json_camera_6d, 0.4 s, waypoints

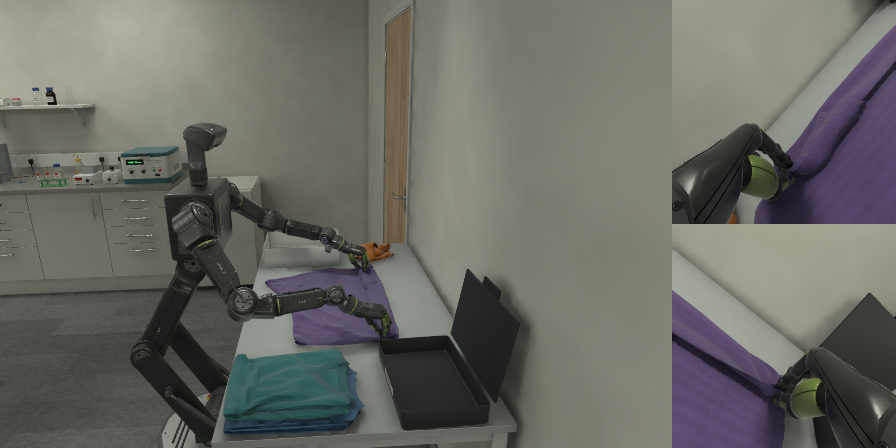R 158 366 1569, 36 88 30, 93 -36 -4, 0, tips 15 39 125, 22 52 126, 6 52 126, -13 47 122, -28 49 109. L 123 204 2077, 36 89 28, -91 27 32, 0, tips 15 -35 124, 22 -49 125, 8 -49 126, -12 -47 122, -28 -49 109. Base. Camera 852, -2 -95 -30
{"right": {"position": [0.158, 0.366, 1.569], "rotation": [-0.078, -0.296, 0.952, 0.931, -0.362, -0.036], "gripper": 0.000, "thumb": [0.015, 0.039, 0.125], "index": [0.022, 0.052, 0.126], "middle": [0.006, 0.052, 0.126], "ring": [-0.013, 0.047, 0.122], "little": [-0.028, 0.049, 0.109]}, "left": {"position": [0.123, 0.204, 2.077], "rotation": [-0.209, 0.374, -0.903, -0.908, 0.268, 0.321], "gripper": 0.000, "thumb": [0.015, -0.035, 0.124], "index": [0.022, -0.049, 0.125], "middle": [0.008, -0.049, 0.126], "ring": [-0.012, -0.047, 0.122], "little": [-0.028, -0.049, 0.109]}, "base": [0.000, 0.000, 0.000]}

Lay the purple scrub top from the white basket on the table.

{"right": {"position": [0.158, 0.365, 1.569], "rotation": [-0.078, -0.297, 0.952, 0.931, -0.362, -0.036], "gripper": 0.025, "thumb": [0.015, 0.018, 0.125], "index": [0.021, 0.073, 0.126], "middle": [0.004, 0.070, 0.125], "ring": [-0.015, 0.079, 0.123], "little": [-0.027, 0.078, 0.109]}, "left": {"position": [0.123, 0.203, 2.077], "rotation": [-0.209, 0.375, -0.903, -0.908, 0.268, 0.322], "gripper": 0.024, "thumb": [0.015, -0.019, 0.124], "index": [0.022, -0.071, 0.126], "middle": [0.005, -0.073, 0.126], "ring": [-0.013, -0.075, 0.122], "little": [-0.028, -0.077, 0.109]}, "base": [0.000, 0.000, 0.000]}
